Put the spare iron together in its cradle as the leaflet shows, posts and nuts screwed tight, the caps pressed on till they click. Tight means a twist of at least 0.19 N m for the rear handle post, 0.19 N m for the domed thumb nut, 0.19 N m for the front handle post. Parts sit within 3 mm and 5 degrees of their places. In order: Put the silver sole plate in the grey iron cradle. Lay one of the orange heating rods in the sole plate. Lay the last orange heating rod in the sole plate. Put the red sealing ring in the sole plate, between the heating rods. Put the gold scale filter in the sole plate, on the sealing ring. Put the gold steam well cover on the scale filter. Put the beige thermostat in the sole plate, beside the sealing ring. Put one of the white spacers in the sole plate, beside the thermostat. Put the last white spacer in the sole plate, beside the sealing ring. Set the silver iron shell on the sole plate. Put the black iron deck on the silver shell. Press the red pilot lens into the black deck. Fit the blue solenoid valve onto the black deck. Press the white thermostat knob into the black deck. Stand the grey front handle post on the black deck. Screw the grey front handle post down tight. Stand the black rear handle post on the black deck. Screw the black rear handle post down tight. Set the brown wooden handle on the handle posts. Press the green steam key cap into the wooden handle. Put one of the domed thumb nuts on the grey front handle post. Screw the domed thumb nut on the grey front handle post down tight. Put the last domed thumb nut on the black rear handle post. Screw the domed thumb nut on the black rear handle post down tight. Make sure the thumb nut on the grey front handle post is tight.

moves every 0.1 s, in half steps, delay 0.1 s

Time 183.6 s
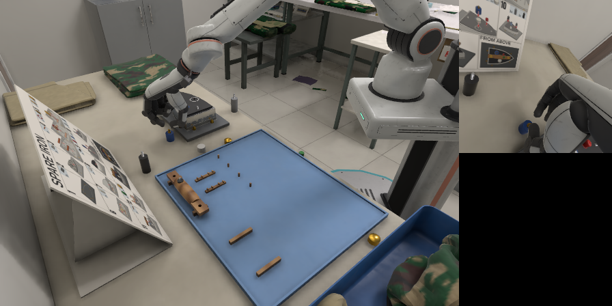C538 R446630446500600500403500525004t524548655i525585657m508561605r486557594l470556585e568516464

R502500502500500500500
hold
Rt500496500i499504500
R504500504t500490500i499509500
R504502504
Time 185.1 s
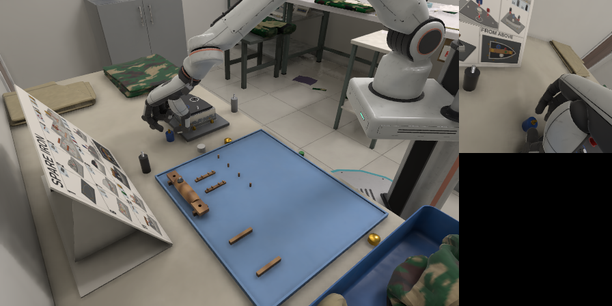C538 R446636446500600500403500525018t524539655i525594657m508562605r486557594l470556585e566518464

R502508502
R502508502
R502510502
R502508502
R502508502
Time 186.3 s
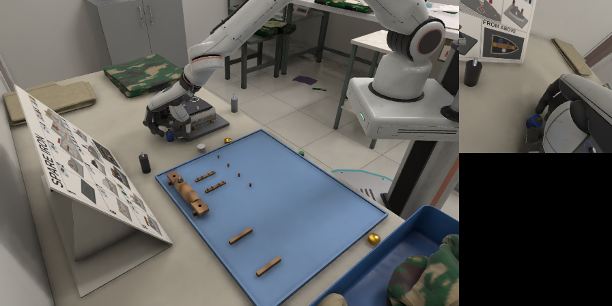C538 R446640446500600500403500525018t524539655i525594657m508562605r486557594l470556585e565520463

Ri500494500
Ri501494500
Rt500502500i501494500
Rt500499499i500499499
Rt500502498i500496497r500500499l500500499
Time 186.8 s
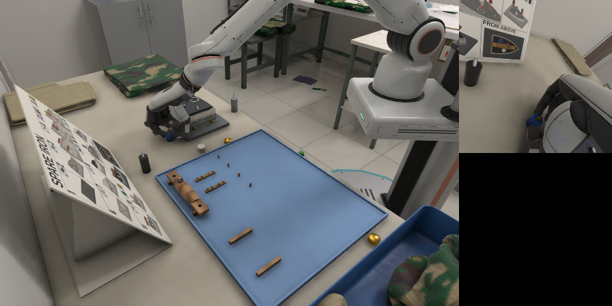C538 R446640446500600500403500525010t525543655i525587658m508561605r486557594l470556585e565520463

Rt500508496i501491495m501500496r500500496l500500496
Rt501513495i502487494l501500496
Rm500500495r500500496l501501496
Rt502513496i502488495m500500495r500500496l501501496
Rr500500496
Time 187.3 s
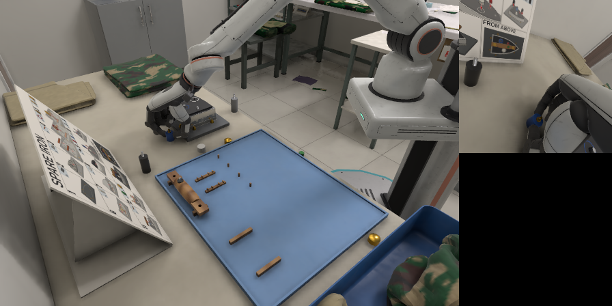C538 R446640446500600500403500525008t524544654i525585656m509561599r486557589l470556580e565520463

Rm500500496r500501496l500501497
Ri502487494m500500496r500501496l500501497
hold
R502488502500498500500m500501496r499501496l500501497
R504462504500496500500
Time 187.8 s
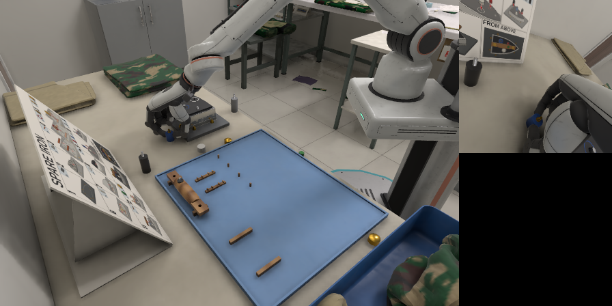C538 R446640446500600500403500525008t524545654i525585656m509562593r486558583l470558575e565520463

R507436512500492500500
R515420529500484500500m500502498r500502498l500501499
R522420545500476500500
R528428557498474500500
R531440565498476498500
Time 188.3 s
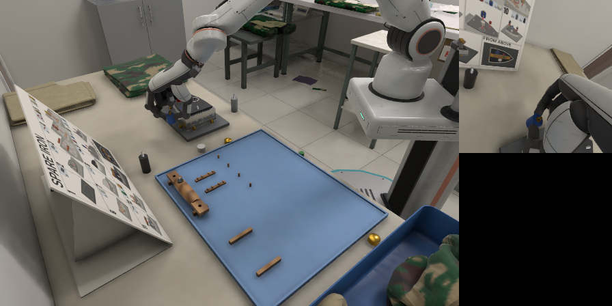C538 R450622453499600500401499511009t524545654i525585656m509564589r486560580l469559572e575508471

R533458567498478498500
R531474567498478498500
R524502551500482498500
R511526526500488500500
R506528510
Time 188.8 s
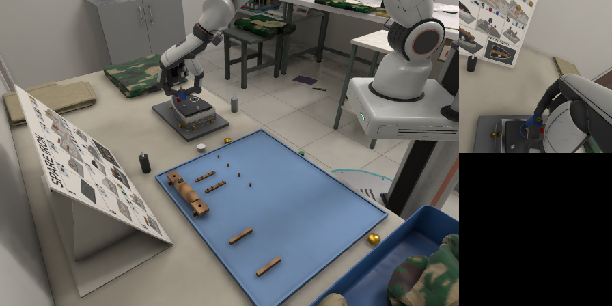C538 R457616468500600500400500491009t524545654i525585656m509564589r486560580l469560572e580503479

R504512504
hold
hold
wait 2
R502498500
R502498498
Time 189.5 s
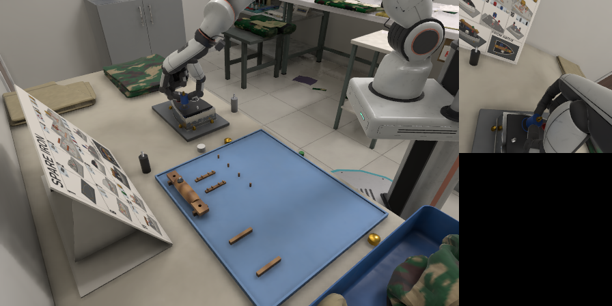C538 R457619469500600500400500490009t524545654i525585656m509564589r486560580l469560572e580503479

hold
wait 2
R502500502
R500506500
R500508500498498498500
R502504500
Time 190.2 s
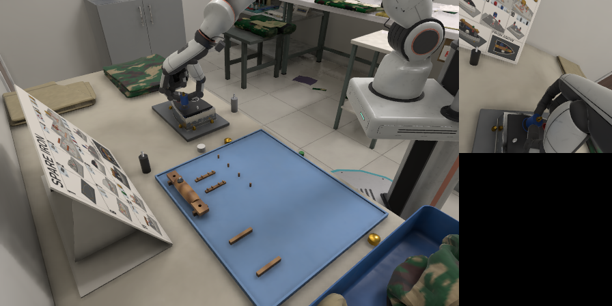C538 R457620468500600500401500490009t524545654i525585656m509564589r486560580l469560572e579504479

R502500502500500500500
R502500502
R502502500
R502502500
R502502500
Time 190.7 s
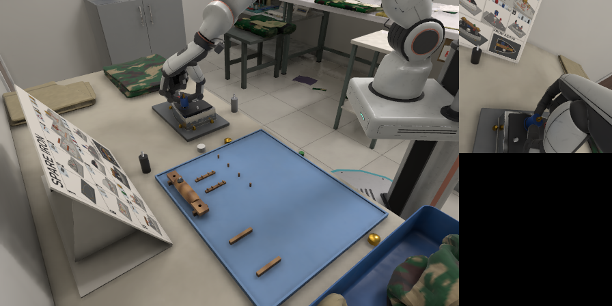C538 R457621468501600500401501489009t524545654i525585656m509564589r486560580l469560572e578504479

R502506502
R502508500
R502510500
R502512500500500500500
hold
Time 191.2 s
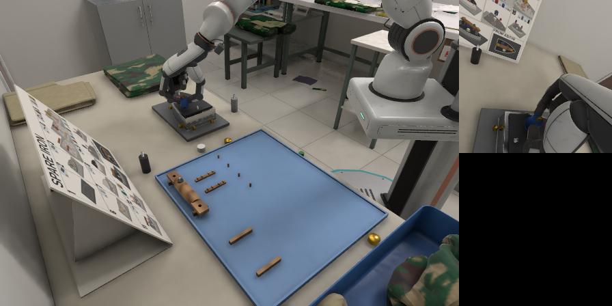C538 R456622468500600500401500489009t524544654i525585656m509564589r486560580l469560572e578505479

R504514500
Rt502513496i502489496r499501499
R502498500500500500500
hold
hold
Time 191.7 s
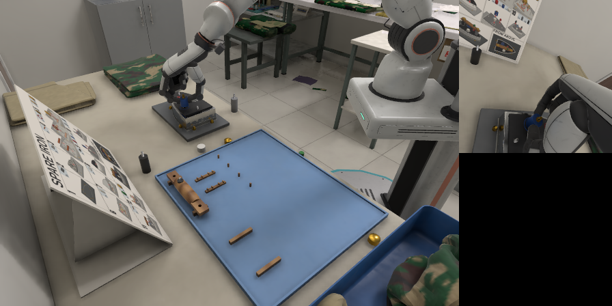C538 R456622468500600500401500489009t525544654i525585656m509564589r485561579l469560572e578505479

hold
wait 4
R502500500
hold
R504502500
hold
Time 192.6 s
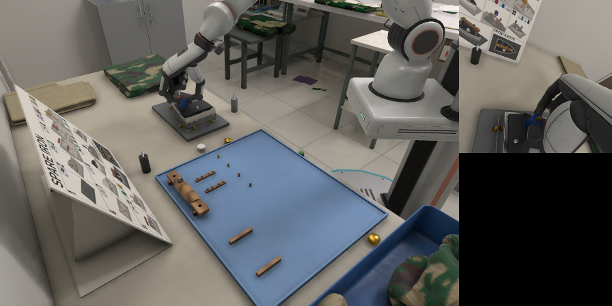C538 R456622468500600500401500489009t525545654i525585657m509564589r485561579l469560572e578505479

R504500500
R504500500500500498500
R504500502
R504502504
R502502504
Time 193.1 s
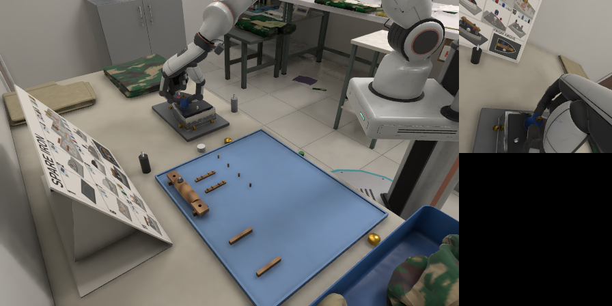C538 R457622468501600500401501489009t525545654i525585657m509564589r485561579l469560572e578505479

hold
R500500500
hold
R500500498
R502500500
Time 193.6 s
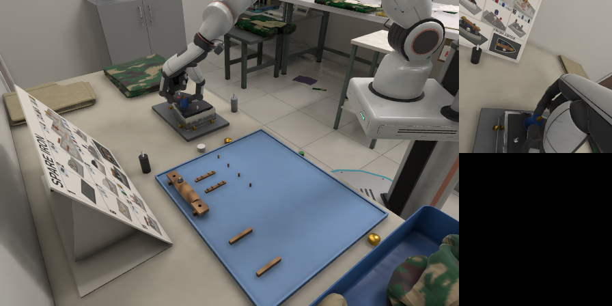C538 R456622468501600500401501489009t525545654i525585657m509564589r485561579l469560572e578505479

hold
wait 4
R502502502
R502504502
R502506500
hold
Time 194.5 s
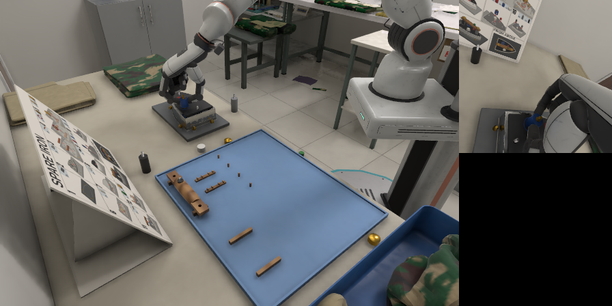C538 R456622468501600500401501489009t525545654i525585657m509564589r485561579l469560572e578505479

R502508500
R502510502
R502510502
R502510502
R502512500
